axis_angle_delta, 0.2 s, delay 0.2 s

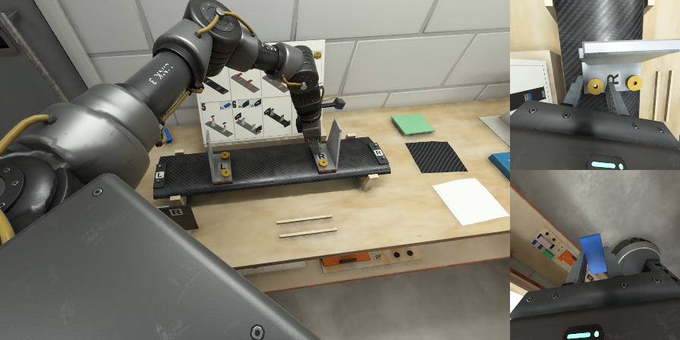R 511 -491 65, 0 0 -100, -96 -28 0, 31. L 672 207 111, 15 -30 -94, -88 -47 1, 40. Base. Head 36 52. Camera 112 45 683, 50 36 -79, 59 -81 0

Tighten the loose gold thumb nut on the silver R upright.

right position: -0.1 0.0 0.0; gripper: 0.1
left position: 0.0 0.0 1.6; rotation: 0.02 -0.02 1.00 14.3; gripper: 3.1
base: 0.0 0.0 0.0
